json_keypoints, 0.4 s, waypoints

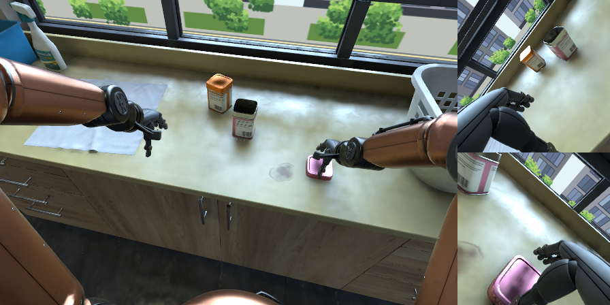R 585 -146 884, 4 20 -98, 100 0 4, 81, tips 13 -10 103, 18 89 104, 3 90 105, -11 90 102. L 456 302 1008, 0 0 -100, -100 0 0, 81, tips 13 10 103, 18 -89 104, 3 -89 105, -11 -90 102. Camera 56 17 1483, 63 15 -76, 22 -97 0
{"right": {"points": [580.6, -170.3, 1001.8, 535.1, -146.0, 882.4, 635.7, -145.5, 886.6], "thumb": [12.5, -10.4, 103.3], "index": [17.7, 89.0, 104.3], "middle": [3.3, 89.6, 105.3], "ring": [-10.5, 89.9, 102.2]}, "left": {"points": [456.3, 302.0, 1128.2, 405.9, 302.0, 1008.2, 506.5, 302.0, 1008.2], "thumb": [12.6, 10.3, 103.3], "index": [17.8, -89.0, 104.3], "middle": [3.4, -89.5, 105.3], "ring": [-10.6, -90.1, 102.1]}}

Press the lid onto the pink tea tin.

{"right": {"points": [580.0, -170.1, 982.5, 534.6, -145.8, 863.0, 635.1, -145.4, 867.2]}, "left": {"points": [456.3, 302.0, 1128.1, 406.0, 301.9, 1008.1, 506.6, 302.0, 1008.1]}}
